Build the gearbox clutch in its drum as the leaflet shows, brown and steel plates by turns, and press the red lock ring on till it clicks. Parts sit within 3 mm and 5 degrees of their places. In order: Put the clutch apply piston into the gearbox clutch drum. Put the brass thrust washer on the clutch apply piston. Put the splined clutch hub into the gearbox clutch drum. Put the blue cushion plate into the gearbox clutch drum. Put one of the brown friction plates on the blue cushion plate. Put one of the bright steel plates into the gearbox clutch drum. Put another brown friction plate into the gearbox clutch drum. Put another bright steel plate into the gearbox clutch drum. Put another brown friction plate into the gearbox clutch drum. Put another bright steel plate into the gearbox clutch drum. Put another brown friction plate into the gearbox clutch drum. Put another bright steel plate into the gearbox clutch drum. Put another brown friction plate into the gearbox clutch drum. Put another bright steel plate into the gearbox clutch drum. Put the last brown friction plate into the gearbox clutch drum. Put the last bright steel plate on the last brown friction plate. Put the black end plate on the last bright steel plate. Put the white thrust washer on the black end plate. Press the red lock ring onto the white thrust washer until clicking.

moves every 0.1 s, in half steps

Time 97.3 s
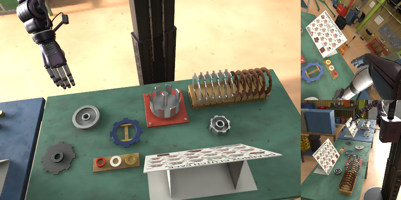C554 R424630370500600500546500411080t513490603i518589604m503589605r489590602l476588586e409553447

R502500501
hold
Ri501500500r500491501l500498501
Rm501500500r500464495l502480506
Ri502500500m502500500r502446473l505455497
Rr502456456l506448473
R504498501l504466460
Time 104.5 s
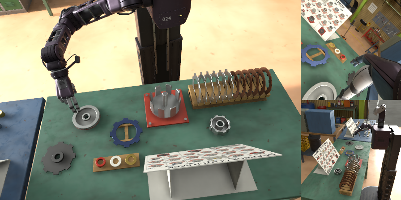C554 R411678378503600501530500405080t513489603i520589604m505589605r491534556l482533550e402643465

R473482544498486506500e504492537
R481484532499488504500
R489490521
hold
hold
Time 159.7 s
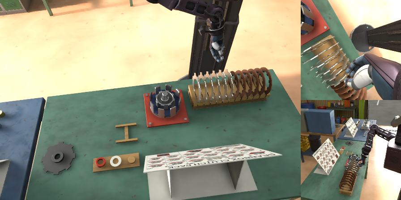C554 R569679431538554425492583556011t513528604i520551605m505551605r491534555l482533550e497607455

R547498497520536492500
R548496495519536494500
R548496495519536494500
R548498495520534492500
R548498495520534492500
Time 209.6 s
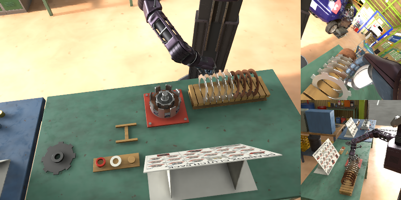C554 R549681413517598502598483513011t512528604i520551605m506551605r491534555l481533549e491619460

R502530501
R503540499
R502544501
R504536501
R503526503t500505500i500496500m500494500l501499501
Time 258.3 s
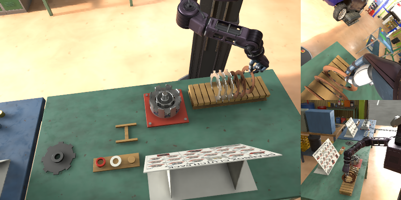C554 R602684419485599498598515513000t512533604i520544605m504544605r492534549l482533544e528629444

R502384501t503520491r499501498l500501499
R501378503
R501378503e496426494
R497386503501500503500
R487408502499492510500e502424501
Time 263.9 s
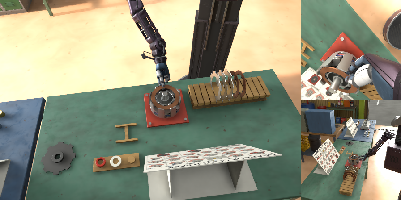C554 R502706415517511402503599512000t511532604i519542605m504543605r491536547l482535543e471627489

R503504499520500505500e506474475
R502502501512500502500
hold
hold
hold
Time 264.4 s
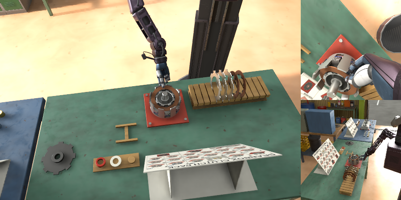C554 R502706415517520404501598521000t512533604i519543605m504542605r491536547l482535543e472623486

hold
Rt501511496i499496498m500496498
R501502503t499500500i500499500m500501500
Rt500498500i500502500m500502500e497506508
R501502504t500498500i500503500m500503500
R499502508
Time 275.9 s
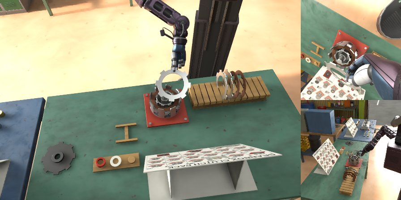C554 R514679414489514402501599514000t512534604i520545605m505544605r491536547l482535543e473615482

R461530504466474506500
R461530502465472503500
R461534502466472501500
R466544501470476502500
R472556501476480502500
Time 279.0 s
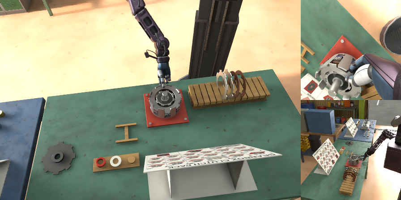C554 R502706415512520403495598520000t512533604i519544605m505544605r491536547l482535543e472625486

R501500503t500498500i500502500m500502500
Rt500497500i500503500m500503500
R502500507i500503500
R501500515i500502500e494508517
R499500527m500503500e489512532
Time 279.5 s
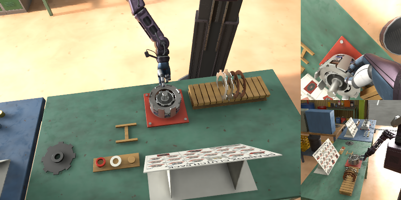C554 R502706416512520403495598520004t512530604i519548605m505545605r491536547l482535543e471626488

R497498533502500501500e487510540
R495482532508500501500e487492533
R497466527518500502500e486468523
R500448519526500505500r500499501l500500501e487448513
R502440513532502505500m500501500r500498503l501498502e491448508
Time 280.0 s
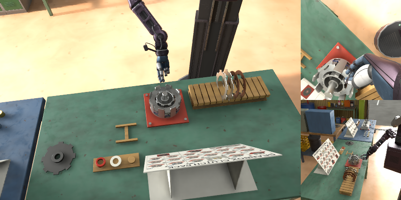C554 R501701423511531405493595530005t512530604i519548605m505548604r491535547l482535543e468622495

R503446510528502503500i500501500m500501501r500499505l500498504e494458506
R504462508523500501500i501501500l500499503e497472503
R503480505r500500502l500500502
R502492501r500501503l500501503
hold
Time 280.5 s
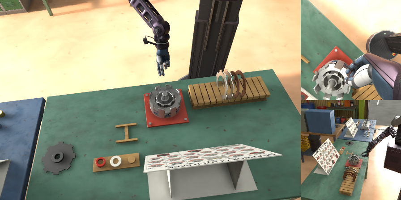C554 R501693425510545411492589544006t512530604i520549605m505549605r491534552l482533547e467616496

R503498499l500500501
Rr500500501l501500501
R511496499503504499500t501498500i500502500m500502500
R523494499505510497500r500499501e504506489
R543490498511518493500l500499501e508510475
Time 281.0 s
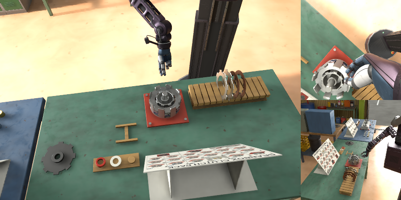C554 R503692425507547412495588547009t513528604i520550605m505550605r491534555l482534549e467616494

R563488496515524488500t500499500
R576484494517530487500
R582482494518532485500r500500501
R580482493520534486500
R580482495520534486500
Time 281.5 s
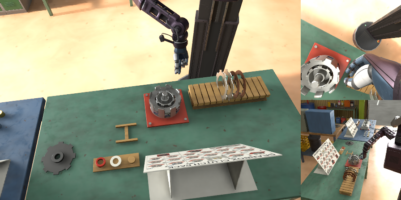C554 R521689424491560420519579558010t513528604i520551605m505551605r491534556l482533550e473617481

R580482495520534486500
R580484495518534485500
R580482493518534485500
R580482493518532485500e548492445
R578482493518532483500e549486449
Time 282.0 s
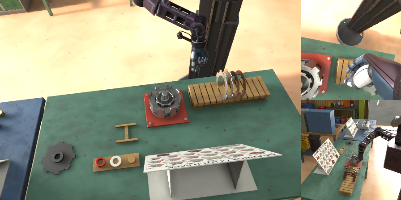C554 R540685422479573435546566560010t513528604i520551605m505551605r491534556l482533550e485616465

R578482493518532483500e547488455
R578482493518534485500
R578484495518534485500
R578484495518534485500
R578484495518532485500
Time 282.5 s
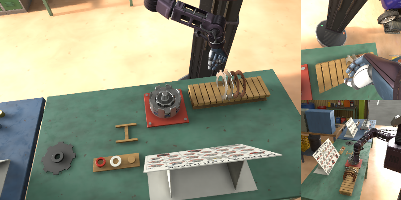C554 R558682421473585455570550552010t513528604i520551605m505551605r491534556l482533550e497616455

R576484494518532485500
R578486493518532483500
R577488492518532483500e549506474
R576490494518532485500
R576490494518534485500
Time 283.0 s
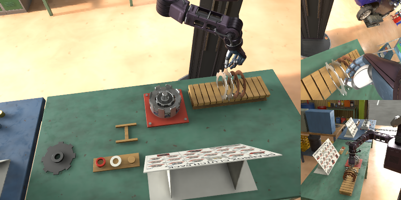C554 R577679420475594477588532536010t513528604i520551605m505551605r491534556l482533550e509618448

R578492495518534485500e546524484
R578494495518534485500e547530486
R576494494518532485500e546526488
R563502496515528486500e537520491
R543518498510518491500e525520496
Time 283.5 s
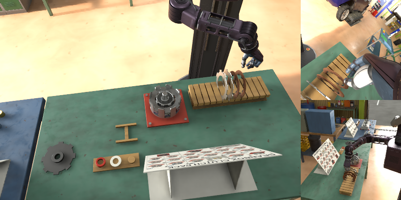C554 R594679419483599497597517515010t513528604i520551605m505551605r491534556l482533550e520623445

R521524501504510495500
hold
hold
R501500503
hold
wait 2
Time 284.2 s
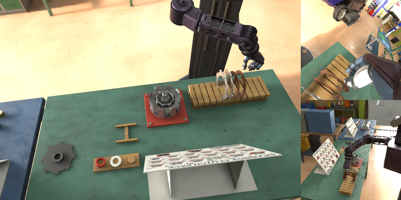C554 R595681419485599498598515513010t513528604i520551605m505551605r491534556l482533550e522626445

R500514500
R499530497
R499544497
R498546499
R499538502
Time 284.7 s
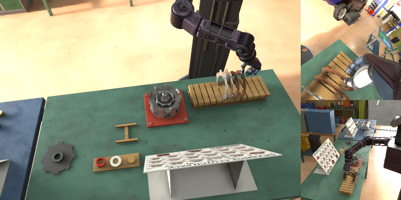C554 R595690418485599498598515513010t513528604i520551605m505551605r491534556l482533550e523630445

R501528503t500505500i500496500m500495500
hold
R501506503i500496500m500495500
R502502501t500504500i500496500m500494500
Ri500496500m500497499
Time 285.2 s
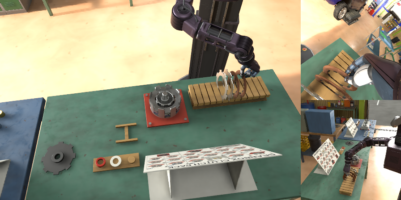C554 R595693418485599498598515513001t513532605i520546605m505545606r491534556l482533550e523632446

Rt500499500i500495500m500500499
Rt501508497i499498499m500496498r500500499
R501500503t501515494i498496498m500493497r500500497l501500498
Rt502522491i497494496m499490495
Rt502520492
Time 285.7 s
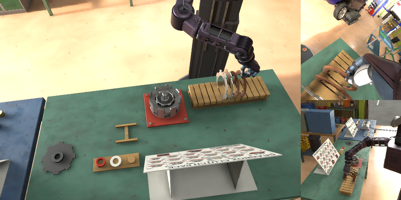C554 R595693418485599498598515513000t512534604i519545605m505544605r491534553l482533548e523633446

Ri498492497m499490495r500500498l501500498
Ri499492497r500500498
R502488501r500500498l500500498
R502466501
R502434501r500500498l500500498
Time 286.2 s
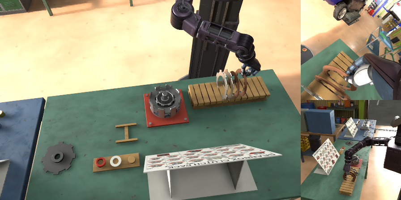C554 R595689418485599498598515513000t513534604i520544605m506544605r492534551l482533546e523631446

R501404503e491442490
R501386503e491428490
R503378503m499490494r500501498l500501499e494424492
R501380503
R499384502501498503500
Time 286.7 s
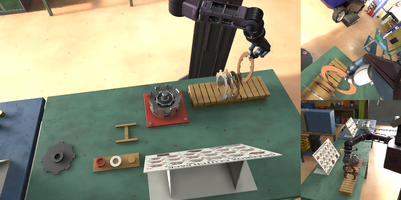C554 R595661418485599498598515513000t514534604i520545605m508544605r492535548l482534544e520615444

R489404501499492508500e502438501
R474438502497484516500r500501499l500501499e501438503
R457470502494478523500e501438504
R449492502493474527500e499440508
R445502500490472528500e501438511
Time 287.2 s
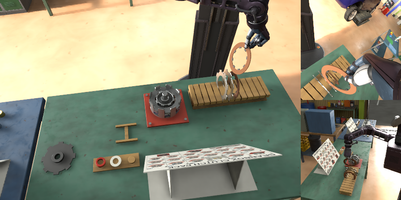C554 R585650418470595490591531527000t514534604i520545605m507544605r492535548l482535543e520601445

R444510502488470528500e500440513
R444518502487470527500e498452512
R444524502487470527500e494466511
R444526502485470526500i498493497m497489494r500501499e496468511
R444528504485470526500e494468513
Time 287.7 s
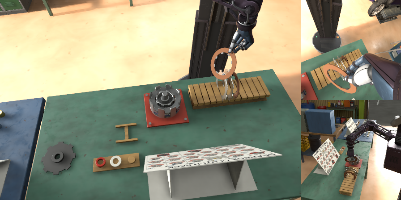C554 R570655417455584470572554543000t513534604i520545605m504543605r492536547l482535543e519589448

R444528504483472526500
R444528504483472526500m502492496
R444528504482472523500
R444528504480470521500
R442528504478470520500t499518492m499491495
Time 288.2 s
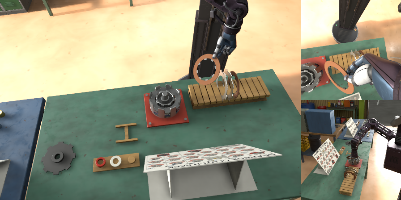C554 R555662417450568446548574548000t515534604i519545605m507543605r492536547l482535543e514586451

R441530505477470519500
R442530504477472519500
R442528504475472519500
R442528504475472517500t497518492m497490494
R440528503474470514500
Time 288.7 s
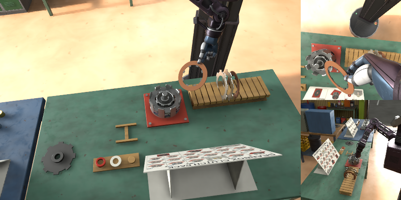C554 R540669416458547422525588540000t515533604i519545605m507543605r492536547l482535543e506588454

R440530503475470513500e437540525
R440530503473470512500e423558533
R440530503471472511500e416566543
R441530501470470509500e412576559
R441528501470470507500e413582576
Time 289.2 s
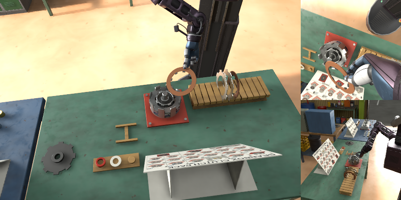C554 R525676416477524406509597522000t514533604i519545605m506543605r492536547l482535543e488601463

R441528501470470507500e414582591
R439528500468472506500
R439530500469470504500e432572612
R439530498470470502500e444570616
R435528499468470502500t497518492i499493497e458560610
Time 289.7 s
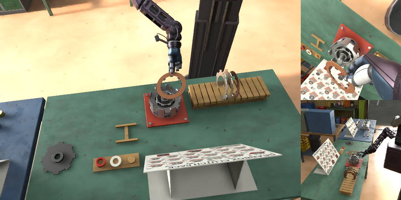C554 R511683415500499400504600499000t514533604i519545605m506543605r492536547l482535543e470619487

R441536499470472500500e476548585
R451552500477476501500e493550552
R468566500485484501500e504548520
R485568499493492502500
R498552499
